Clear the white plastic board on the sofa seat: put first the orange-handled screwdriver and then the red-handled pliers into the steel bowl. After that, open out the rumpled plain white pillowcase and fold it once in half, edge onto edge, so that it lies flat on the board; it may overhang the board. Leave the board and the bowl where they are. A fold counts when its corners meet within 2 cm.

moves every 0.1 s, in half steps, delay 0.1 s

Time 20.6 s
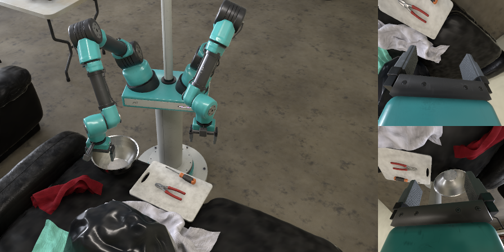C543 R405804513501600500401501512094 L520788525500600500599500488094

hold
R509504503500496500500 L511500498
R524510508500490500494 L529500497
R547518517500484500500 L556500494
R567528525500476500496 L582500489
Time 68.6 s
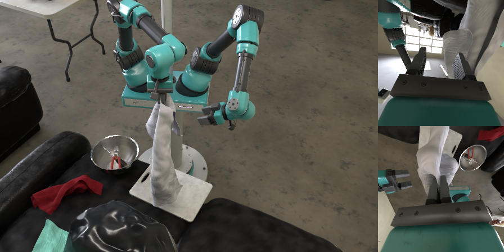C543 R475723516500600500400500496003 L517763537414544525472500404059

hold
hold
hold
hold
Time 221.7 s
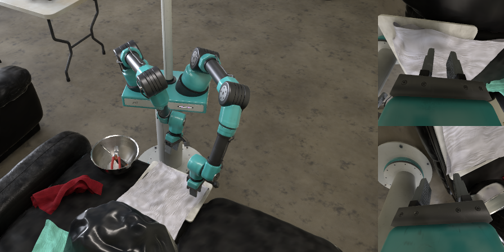C543 R479866580481595476442469424050 L516867516496600495449493414029

L542510578
L533512560
L521510539
L510506519
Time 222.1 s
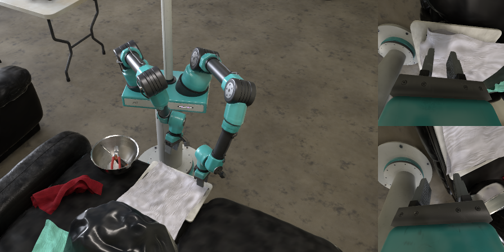C543 R479866580481595476442469424050 L523869529496600495448493415029

hold
hold
L500502500
hold
L501502502502500499494
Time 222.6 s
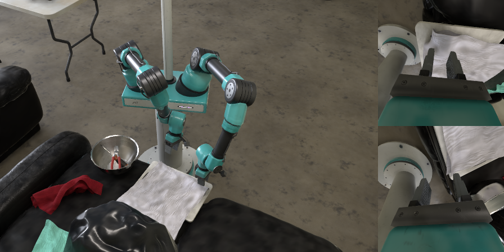C543 R479866580481595476442469424050 L523869530496600495448494415029

L508506504
L515514512503500498484
L522522519507500496500
L526526521508500494485
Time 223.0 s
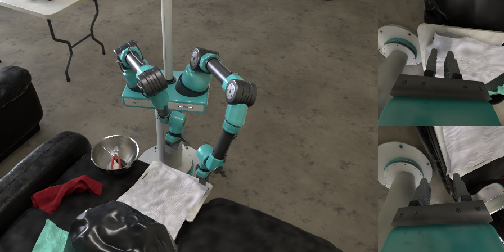C543 R479866580481595476442469424050 L525872532497600497448496415011

L528532520508500494500
L524536518507500496500
L514538510505500497500
L504538502
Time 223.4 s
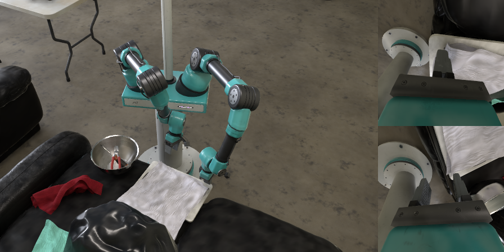C543 R479866580481595476442469424050 L531879536501600503448503415000

L496532493
L492524488
L491516487
L491510487
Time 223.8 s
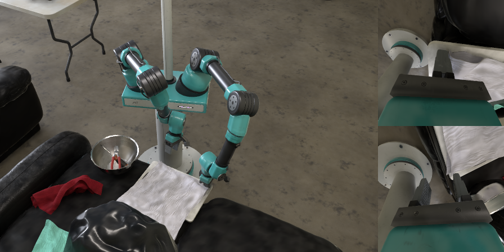C543 R479866580481595476442469424050 L530885534501600503448504415000

hold
hold
L500500500
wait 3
L500502500
L500504500
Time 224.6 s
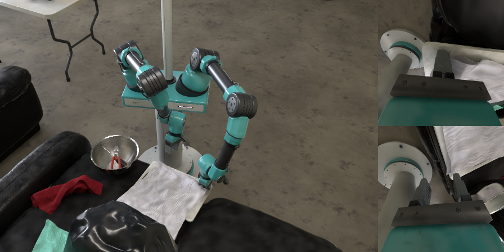C543 R479866580481595476442469424050 L529886533501600503448504415000

L502504499
L502504499
L500504500
hold
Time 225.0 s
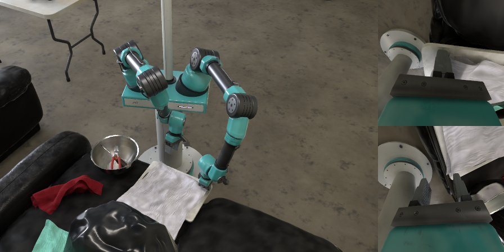C543 R479866580481595476442469424050 L529887533501600503448504415000

L500504500
hold
L500502500
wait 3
L503504501
L507504503
L509502503
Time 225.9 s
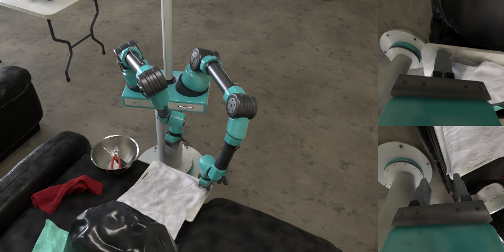C543 R479866580481595476442469424050 L529887533501600503448503415000

L509502503
L508502502
L511502502
L511504502
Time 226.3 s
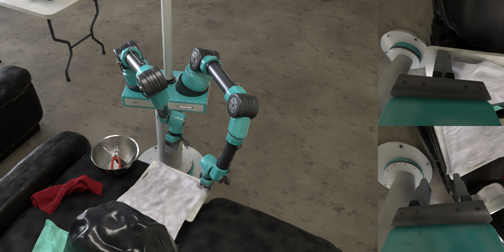C543 R479866580481595476442469424050 L531887533501600503448503415000

L509504503
L509502503
L508502502
L508504502
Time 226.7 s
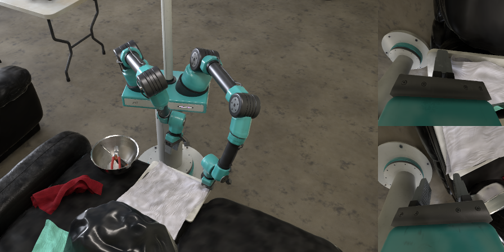C543 R479866580481595476442469424050 L533887534501600503448503415000

hold
L504502502
hold
hold
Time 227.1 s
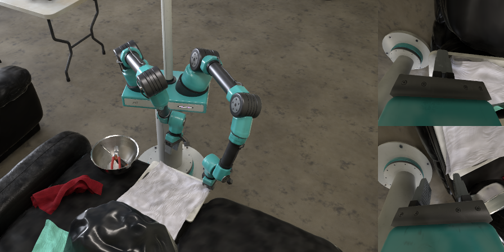C543 R479866580481595476442469424050 L534887534501600503448503415000

hold
hold
L500492500
L501478502
L501466502
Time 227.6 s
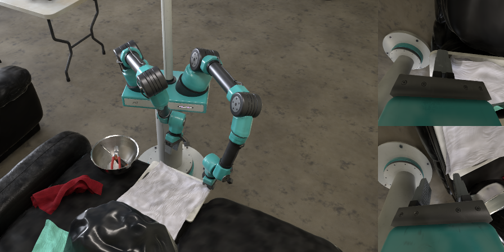C543 R479866580481595476442469424050 L534885535501600503448504415000

L498458501
L490458499
L482458498499500498500
L479466497
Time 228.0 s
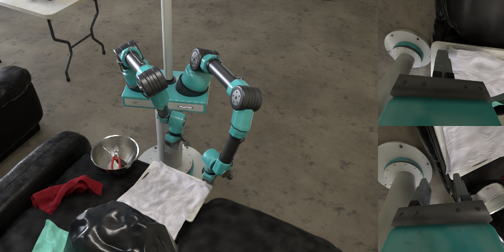C543 R479866580481595476442469424050 L532876534502600503448503415000

L483474497
L492488498
L497496499
L500500500
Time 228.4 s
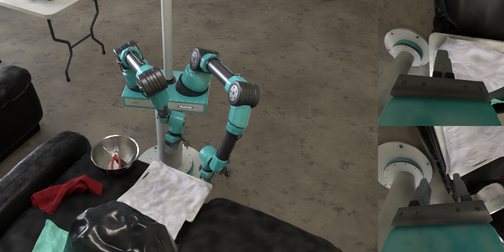C543 R479866580481595476442469424050 L530873534502600503448504415000

hold
L501500497500502500500
L510506486500510500500
L518512473500518500500
L528520460500528500500
L534526451500534500500
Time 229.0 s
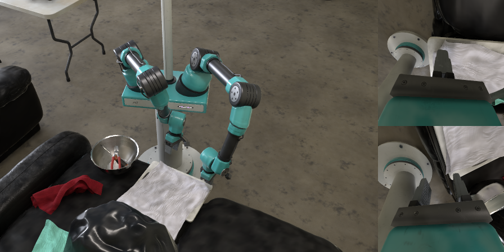C543 R479866580481595476442469424050 L533874530502600503440504420000

L528538462500528500500
L516546477499518498500
L504546492
L498538501
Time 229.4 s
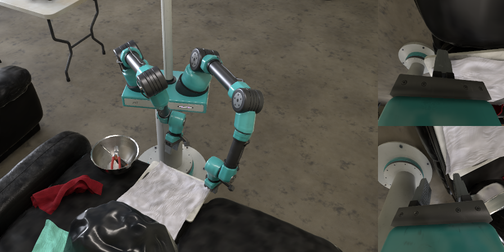C543 R479866580481595476442469424050 L538883523503600502427504432000

L493524507
L491508511
L489500512
L489500512
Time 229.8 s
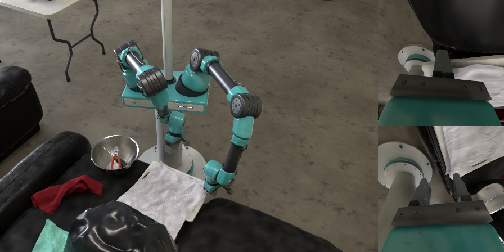C543 R479866580481595476442469424050 L536887525503600502427504432000

L489500509
L489500509
L491500511
L491500511
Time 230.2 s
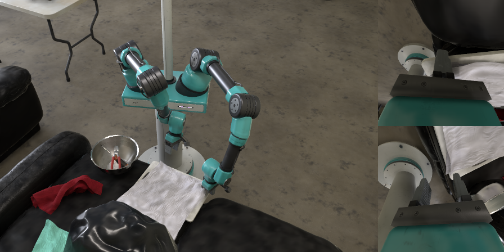C543 R479866580481595476442469424050 L534887527503600502427504432000

hold
hold
L504496495
L509490489
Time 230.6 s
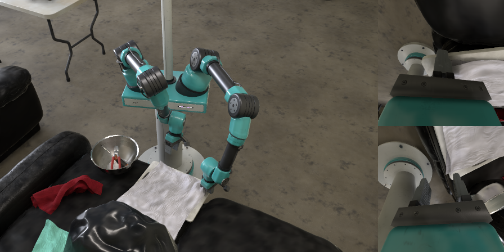C543 R479866580481595476442469424050 L533887528503600502427504432000

L511484488
L511476491
L503460498
L497446507500494500500
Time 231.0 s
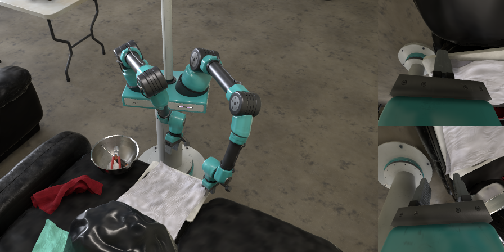C543 R479866580481595476442469424050 L535883526503600502427504432000

L484444523501484502500
L476452535501474502500
L477464537500474500500
L481474529500480500500
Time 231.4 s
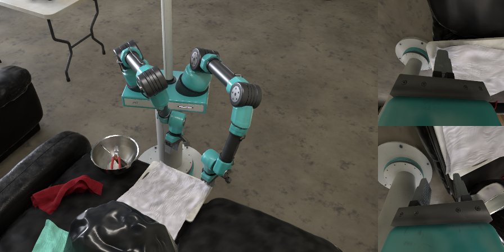C543 R479866580481595476442469424050 L532871531503600503437504423000

L489486517
hold
hold
L500500500
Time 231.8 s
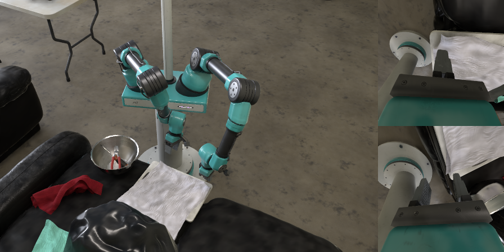C543 R479866580481595476442469424050 L530869534503600503442504419000

L499500503500498500510
L503504519502492499509
L509508539503488498525
L515512562506482498500
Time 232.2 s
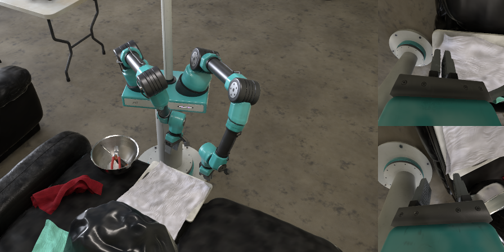C543 R479866580481595476442469424050 L530869537503600503445505417008

L516514583508476497529
L518514589509472496500
L519514586509472496520
L515514569507478496500
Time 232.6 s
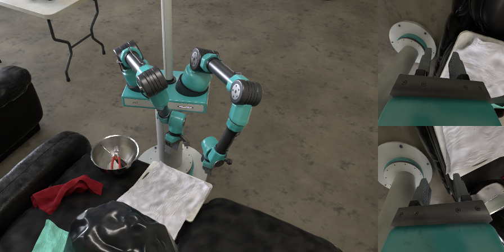C543 R479866580481595476442469424050 L534873556504599510463511408048

L511510553505484497500
L506504527503492498500
L501500509
hold
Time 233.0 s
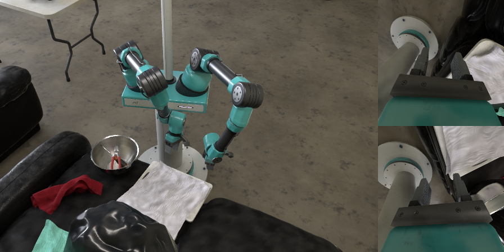C543 R479866580481595476442469424050 L536874563504599513471514405050

hold
L513504487498512501500
L526506471498526504500
L541508453496542505500
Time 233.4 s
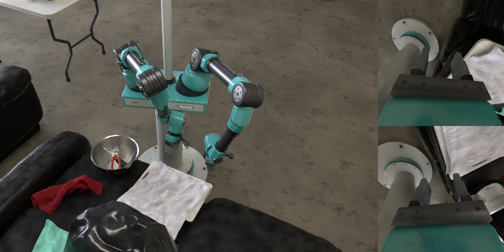C543 R479866580481595476442469424050 L538874561504599512462513408050

L552510441494556506500
L554510437494558506500
L554510440493556507500
L551510442493554507500
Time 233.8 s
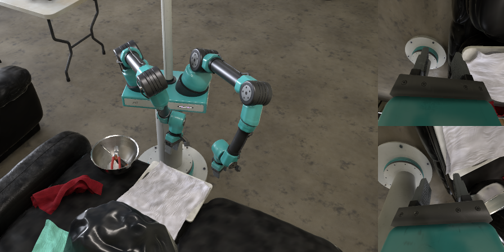C543 R479866580481595476442469424050 L550877548503600506428507431050

L550508445494552506500
L547508447494550506500
L547508447494550506500
L545508449494548506500
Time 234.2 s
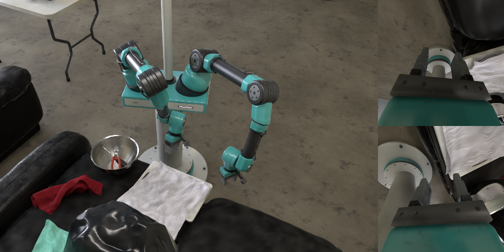C543 R479866580481595476442469424050 L560879536500600502407501463050

L543508450494546506500
L539508455494544506500
L533508463496538505500
L524506475497526502500
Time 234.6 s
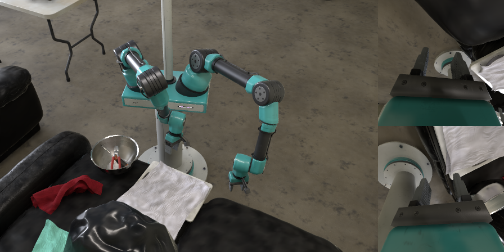C543 R479866580481595476442469424050 L569880527495600500400495493050

L511502488
L502500496498504501500
hold
L501500502500500500500
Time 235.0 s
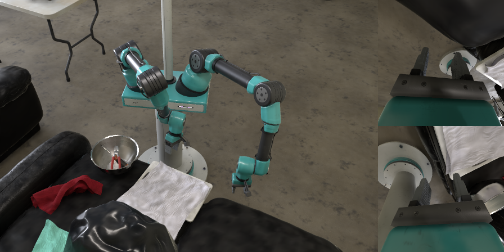C543 R479866580481595476442469424050 L570881525495600499400495499050

hold
hold
L501512509
L502528521
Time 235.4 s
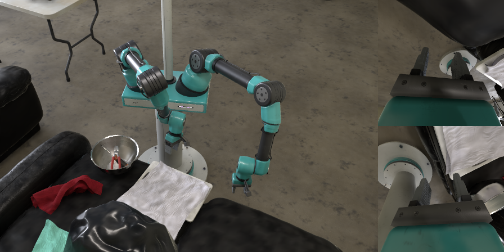C543 R479866580481595476442469424050 L570882526495600499400495499050

L499548524500502500500
L497562524500504500500
L493558519500504500500
L493546512500504500500
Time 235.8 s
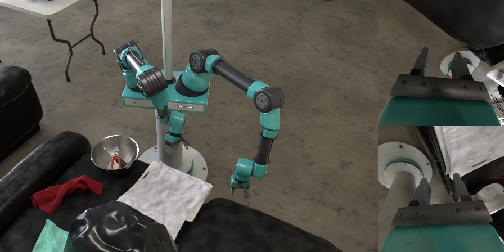C543 R479866580481595476442469424050 L570893531495600499400495501050

L493526504
hold
hold
hold
R500488500500500500506 L501482502500500500503
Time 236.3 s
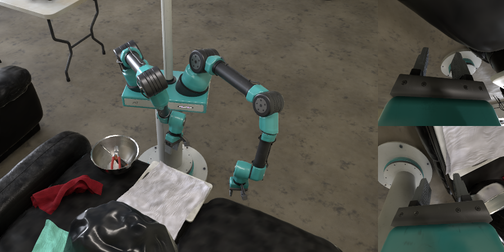C543 R479866580481595476442469424050 L569896531495600499400495502050

R500476500500500500515 L503462505500500500511
R500466500 L504436507
R500462500500500500512 L506420508500500500508
R500460500 L507406510
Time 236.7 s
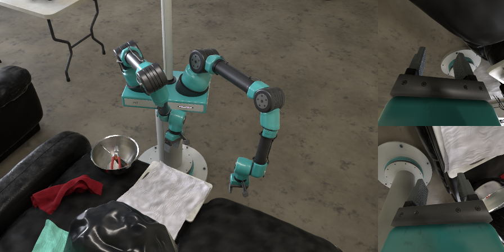C543 R479860580482595476442469424069 L570886532495600499400495502065

R500460500500500500507 L505400511500500500507
R500464500 L505400511
R499472498 L505410511502500499504
R500484500 L504432507
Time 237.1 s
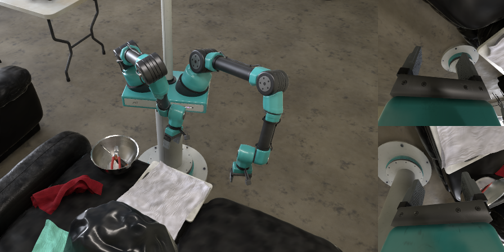C543 R479852580482595476442469424080 L571865535495600499400495502080

L503454505
L502478503
hold
hold
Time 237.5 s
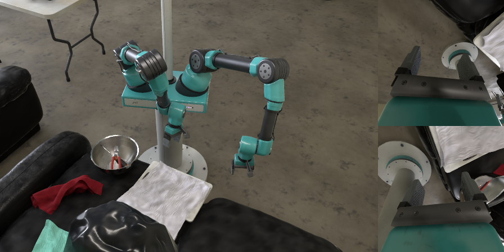C543 R479851580482595476442469424080 L571856536495600500400495502080

L500500500
hold
hold
hold
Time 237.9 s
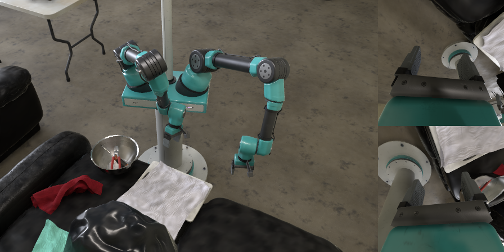C543 R479851580482595476442469424080 L571856536495600500400495502080

hold
hold
hold
hold
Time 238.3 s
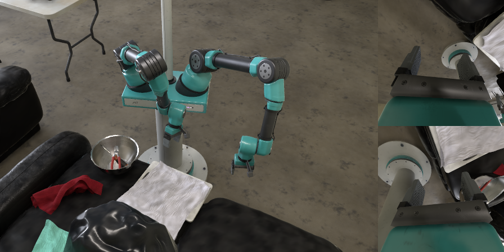C543 R479851580482595476442469424080 L571856536495600500400495502080

done
